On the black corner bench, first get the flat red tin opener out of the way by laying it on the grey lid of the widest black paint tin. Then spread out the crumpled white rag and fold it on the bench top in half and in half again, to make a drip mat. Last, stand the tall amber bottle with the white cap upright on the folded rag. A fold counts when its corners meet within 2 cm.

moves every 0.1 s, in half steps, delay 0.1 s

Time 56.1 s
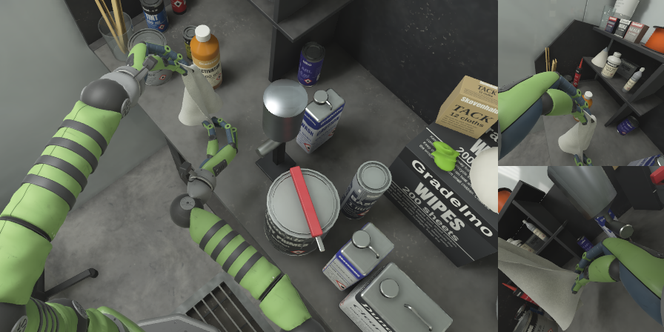C567 R477748384473526593596500528006t516530646i523551644m506552644e530739254 L465698392562571533548500412000t512463646i524456645m506442643e413654258

Rt499505499i500495500m500495500
Rt500505499i500494500m500495500
Rt500501500i499493499m500495500
Ri499497499m500494500
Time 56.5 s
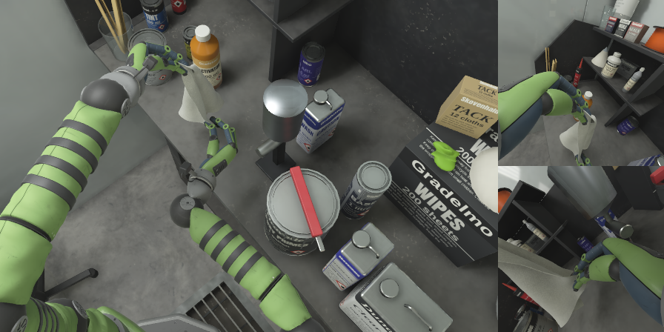C567 R477748384473526593596500528000t515534646i525548645m506547644e530739254 L465698392562571533548500412000t512463646i524456645m506442643e413654258

Rm500494499
Rt501506500i498494497m500498498
Rt501513499i497490496m500497497
Rt501518498i497488494m500496496
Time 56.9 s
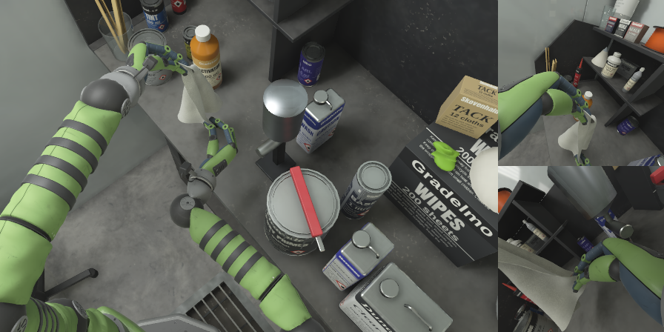C567 R477748384473526593596500528000t515533646i524546645m506545645e530739254 L465698392562571533548500412000t512463646i524456645m506442643e413654258

hold
hold
hold
Rm499494497
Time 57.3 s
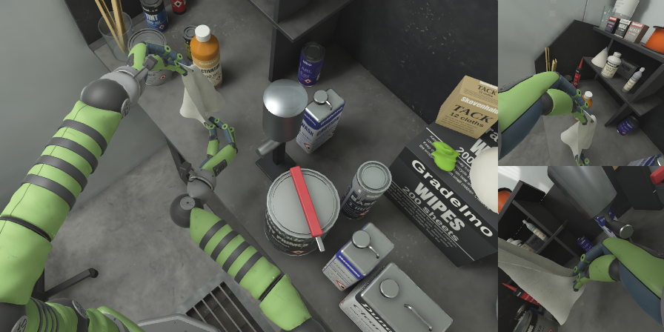C567 R477748384473526593596500528000t514534646i525545645m507546644e530739254 L465698392562571533548500412000t511463646i524456645m506442643e413654258

hold
hold
hold
hold
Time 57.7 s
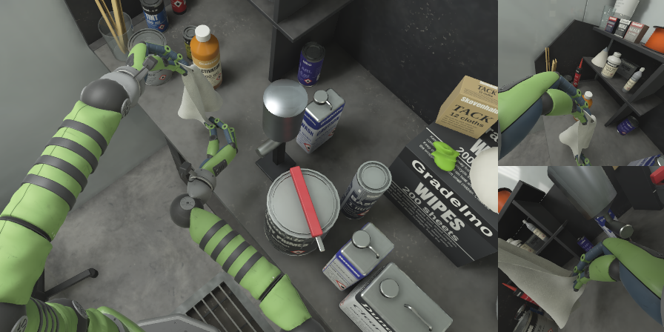C567 R477748384473526593596500528000t514535646i525545644m506546644e530739254 L465698392562571533548500412000t511463646i524456645m506442643e413654258

hold
hold
hold
hold
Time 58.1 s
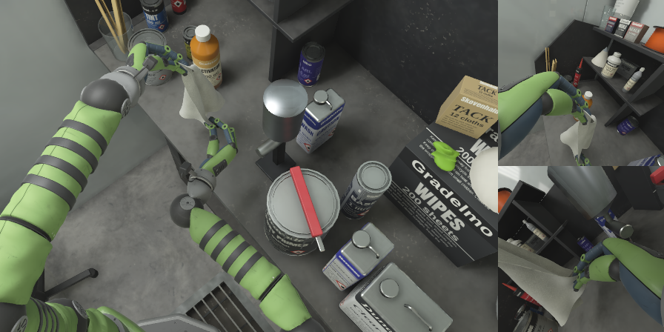C567 R477748384473526593596500528000t514535646i525545644m506546644e530739254 L465698392562571533548500412000t511463646i524456645m506442643e413654258

hold
hold
hold
hold
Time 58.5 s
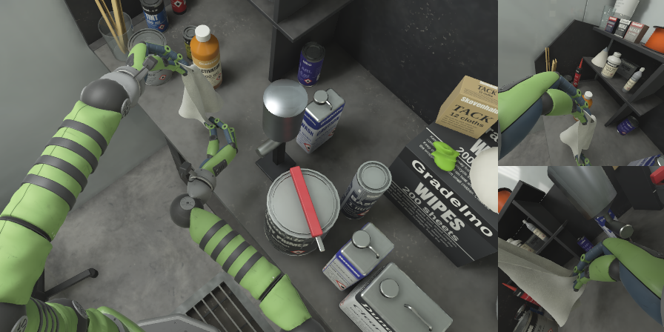C567 R477748384473526593596500528000t514535646i525545644m506546644e530739254 L465698392562571533548500412000t511463646i524456645m506442643e413654258

hold
hold
hold
hold
hold
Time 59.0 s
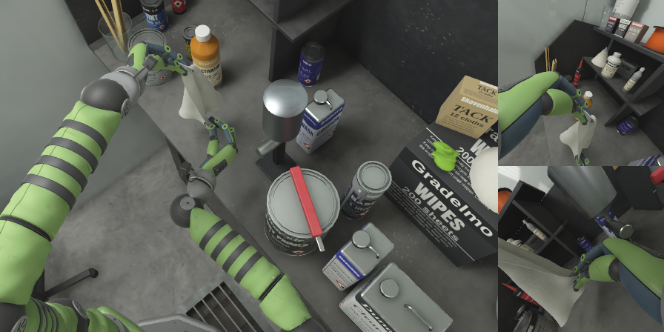C567 R477748384473526593596500528000t514535646i525545644m506546644e530739254 L465698392562571533548500412000t511463646i524456645m506442643e413654258

hold
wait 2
R507492487493500494500 L499508506500496498500
R514482477487500486500 L496522517499492498500
R523472467479500478500 L493536529497488497500
